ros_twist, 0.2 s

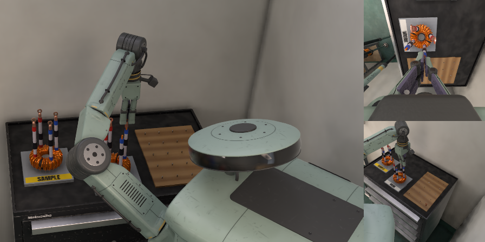R 616 -212 198, 0 0 -100, 75 -66 0, 1. Base. Camera -288 1022 1244, 41 -72 -56, -83 -56 10

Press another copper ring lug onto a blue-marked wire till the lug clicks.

twist: {linear: {x: -0.002, y: -0.001, z: -0.008}, angular: {x: 0.00, y: 0.00, z: 0.00}}
gripper: {position: 0.000}
cmd_vel: {linear: {x: 0.000, y: 0.000}, angular: {z: 0.00}}
